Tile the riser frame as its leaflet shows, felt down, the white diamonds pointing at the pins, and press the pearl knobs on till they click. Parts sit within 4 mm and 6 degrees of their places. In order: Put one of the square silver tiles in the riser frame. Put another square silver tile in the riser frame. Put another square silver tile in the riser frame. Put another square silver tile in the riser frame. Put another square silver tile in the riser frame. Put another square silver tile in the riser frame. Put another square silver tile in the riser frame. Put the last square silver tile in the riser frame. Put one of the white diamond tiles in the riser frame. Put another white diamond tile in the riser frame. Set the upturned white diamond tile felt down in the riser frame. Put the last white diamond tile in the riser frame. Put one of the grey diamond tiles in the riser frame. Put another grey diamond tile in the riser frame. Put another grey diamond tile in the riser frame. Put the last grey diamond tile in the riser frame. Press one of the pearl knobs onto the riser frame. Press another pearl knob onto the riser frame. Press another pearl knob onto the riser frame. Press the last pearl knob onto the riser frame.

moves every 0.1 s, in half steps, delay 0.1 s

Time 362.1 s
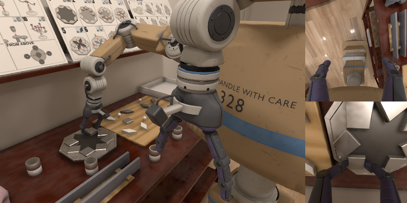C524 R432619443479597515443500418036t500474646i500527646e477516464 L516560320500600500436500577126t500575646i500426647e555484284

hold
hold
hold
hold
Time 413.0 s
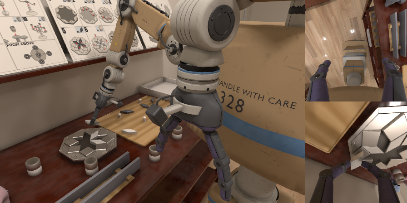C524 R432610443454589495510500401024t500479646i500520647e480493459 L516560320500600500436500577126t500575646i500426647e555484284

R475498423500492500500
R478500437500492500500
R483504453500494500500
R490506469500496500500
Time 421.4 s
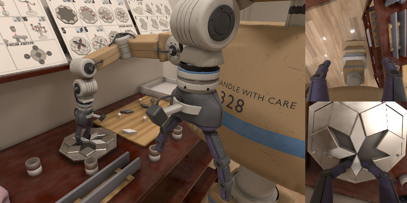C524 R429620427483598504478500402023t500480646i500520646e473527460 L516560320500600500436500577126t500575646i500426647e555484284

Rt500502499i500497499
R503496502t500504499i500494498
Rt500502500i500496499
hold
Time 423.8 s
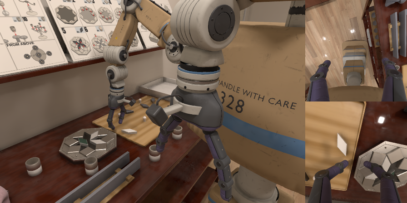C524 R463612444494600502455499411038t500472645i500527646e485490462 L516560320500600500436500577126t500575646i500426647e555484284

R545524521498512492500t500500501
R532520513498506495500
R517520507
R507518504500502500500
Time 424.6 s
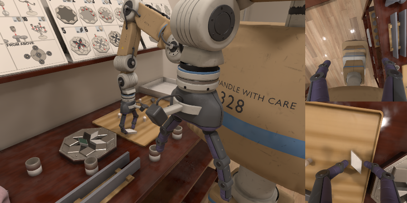C524 R474621450500600500448500415038t500472646i500527646e484496464 L516560320500600500436500577126t500575646i500426647e555484284

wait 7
R503498499
hold
hold
hold
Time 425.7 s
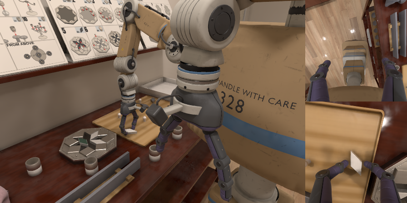C524 R474622449499600500448500415038t500472646i500527646e483497464 L516560320500600500436500577126t500575646i500426647e555484284

Rt500506500i500496500
hold
Rt500506500i500496500
Rt500506500i500496500
Rt500506500i500496500
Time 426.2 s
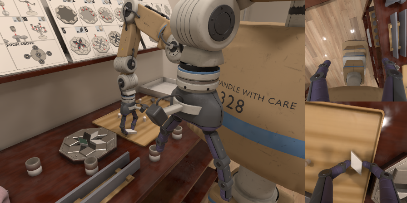C524 R474622449499600500448500415027t500479646i500523646e483497464 L516560320500600500436500577126t500575646i500426647e555484284

Rt500501499i500499500
Rt500503498i500494498
Rt500506497i500489496
Rt500507498i500490497
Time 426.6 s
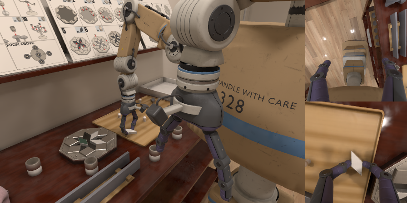C524 R474622449499600500448500415025t500480646i500522646e483497464 L516560320500600500436500577126t500575646i500426647e555484284

hold
hold
R501490498
R501482498
R503474499
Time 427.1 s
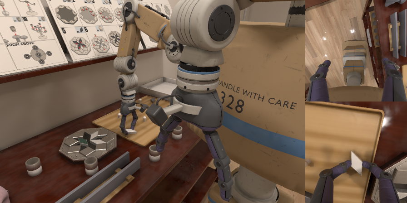C524 R474622449499600500448500415024t500481646i500522646e484497464 L516560320500600500436500577126t500575646i500426647e555484284

R503470499500498500500
R499472497500490500500
R495478493500480500500
R488478489500472500500
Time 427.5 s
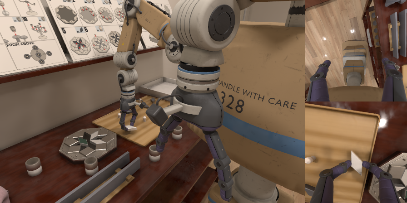C524 R474616449499600500452500413024t500481646i500522646e486491463 L516560320500600500436500577126t500575646i500426647e555484284

R479476484500466500500
R473474478500462500500
R467476472500462500500
R463482468500462500500
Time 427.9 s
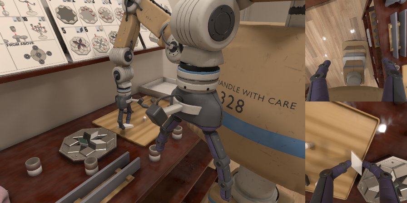C524 R470613446500600500471500404024t500481646i500522646e485490462 L516560320500600500436500577126t500575646i500426647e555484284

R464488466500462500500
R464490466500462500500
R461490467500464500500
R463490468499464502500
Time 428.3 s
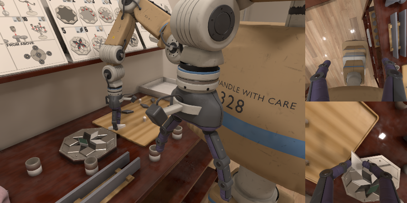C524 R461610439500600500502500400024t500481646i500522646e481492459 L516560320500600500436500577126t500575646i500426647e555484284

R463492468499464502500e475516488
R463494468499462502500
R463496468502462501500
R463498468502462501500
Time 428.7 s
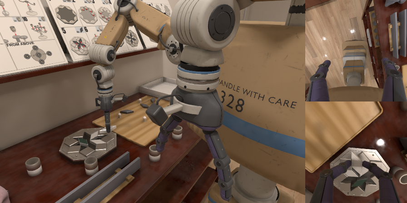C524 R453609432500600499529500404024t500481646i500522646e476496457 L516560320500600500436500577126t500575646i500426647e554484284

R463498468500464500500
R463496468499464502500
R461496467499462502500
R461496467501462503500
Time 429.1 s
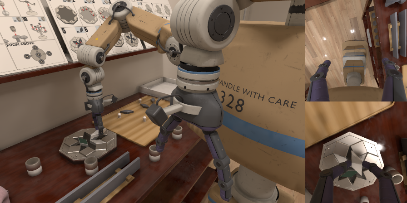C524 R445609427500600500550500414024t500481646i500522646e472500455 L516560320500600500436500577126t500575646i500426647e554484284

R465498469502464501500
R467500470500464500500
R472504473499464502500
R479504481499472502500
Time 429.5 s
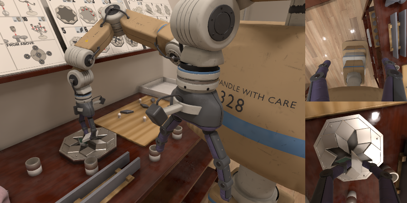C524 R436610420500600500574500433024t500481646i500522646e465502446 L516560320500600500436500577126t500575646i500426647e555484284

R488504489499482502500
R497508494499490502500
R501512498
R502514501
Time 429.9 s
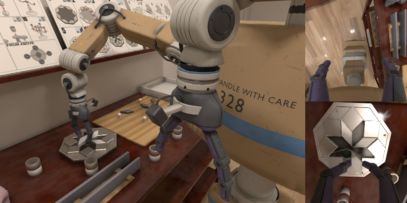C524 R434612418500600500582500443024t500481646i500522646e463503443 L516560320500600500436500577126t500575646i500426647e555484284

R502512501
R504506500
hold
hold
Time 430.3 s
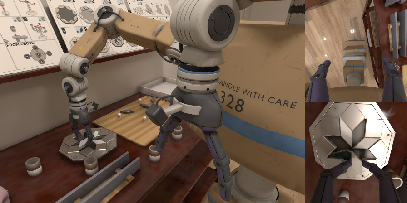C524 R433615418499600500582500442024t500481646i500522646e462504443 L516560320500600500436500577126t500575646i500426647e555484284

hold
R502496501
hold
hold
hold
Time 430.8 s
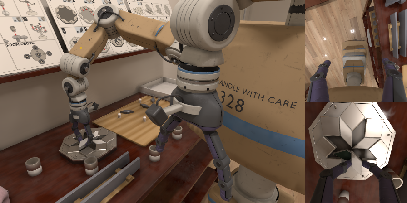C524 R433615418499600500582500442024t500481646i500522646e462504443 L516560320500600500436500577126t500575646i500426647e555484284

R504490500
R504486500
R504482500
R505482503501502498500
R513482510501506498500
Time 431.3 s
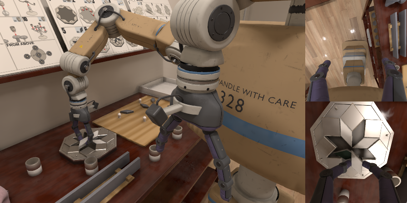C524 R433614418499600500582500442024t500481646i500522646e463503444 L516560320500600500436500577126t500575646i500426647e554484284

R523484520500512500500
R540486534500518500500
R552488546500524500500e539502557
R568488555500524500500
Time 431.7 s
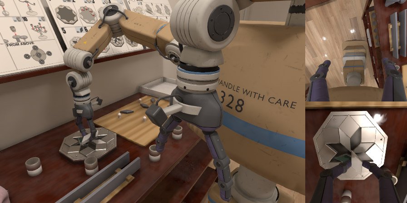C524 R438611422500600500577500436024t500481646i500522646e467503450 L516560320500600500436500577126t500575646i500426647e554484284

R578486561500524500500
R581488564501524498500
R580490566501526498500
R583496565501526498500
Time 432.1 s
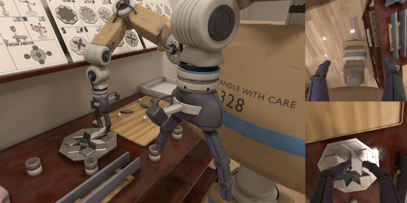C524 R452609433499600499565500424024t500481646i500522646e477496459 L516560320500600500436500577126t500575646i500426647e555484284

R583500565500524500500
R583506565500524500500
R576510564501524498500
R565520555501526498500
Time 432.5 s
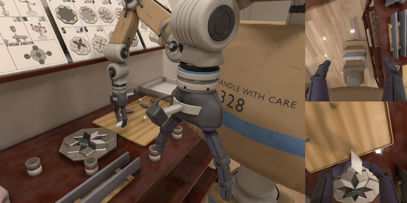C524 R471610448499600500548500412024t500481646i500522646e488487462 L516560320500600500436500577126t500575646i500426647e554484284

R549528544500524500500
R537532532500518500500
R525528521500512500500
R516524509
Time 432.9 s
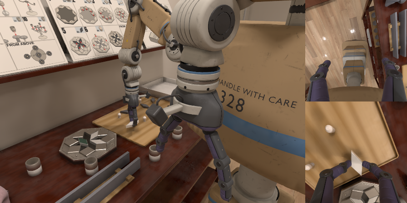C524 R480616456499600500534500406024t500481646i500522646e488491465 L516560320500600500436500577126t500575646i500426647e554484284

R508518502
R503514499
R503510499
R503506499
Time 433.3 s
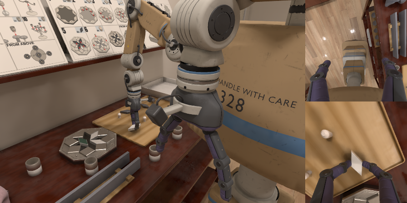C524 R481620457500600499533500405024t500481646i500522646e487494465 L516560320500600500436500577126t500575646i500426647e554484284

R502502501
R502500501
hold
hold
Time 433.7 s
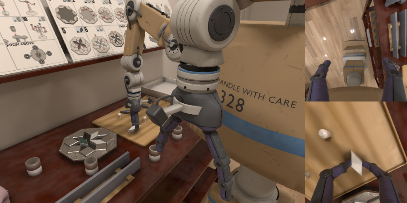C524 R481622457500600500533500405024t500481646i500522646e487495466 L516560320500600500436500577126t500575646i500426647e554484284

Rt500504499i500493498
Rt500501500i500498500
Rt500499500i500501500
Rt500497500i500503500
Rt500495500i500505500
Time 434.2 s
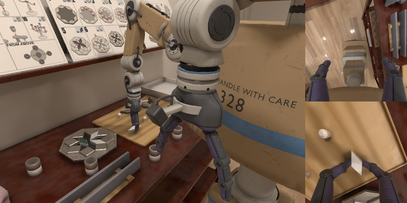C524 R481622457500600500533500405026t500480646i500523646e486495466 L516560320500600500436500577126t500575646i500426647e554484284

Rt500493500i500506500
Ri500502500
hold
hold
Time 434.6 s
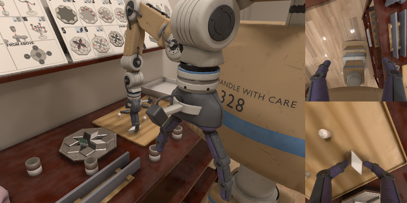C524 R481622457500600500533500405038t500472646i500527646e486495466 L516560320500600500436500577126t500575646i500426647e554484284

hold
R503490499
R503484499
R504478500
R503474499500502500500
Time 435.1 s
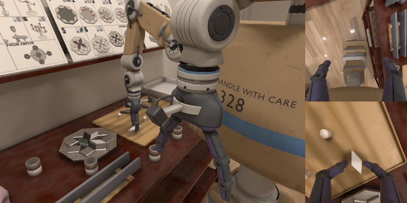C524 R481620457500600500533500405038t500472646i500527646e487493465 L516560320500600500436500577126t500575646i500426647e554484284

R496470495502508501500
R485470489501514503500
R472468480500518504500
R458468469502522505500t500501500
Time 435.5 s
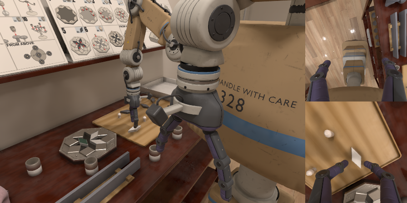C524 R478614455498600500526501403038t500472646i500527646e489488464 L516560320500600500436500577126t500575646i500426647e554484284

R443474458502524505500t500505499i500494499
R430482449500526504500t500501500i500500501
R424488448499526506500t500504499i500495499
R421492448501526507500t500499500i500501500
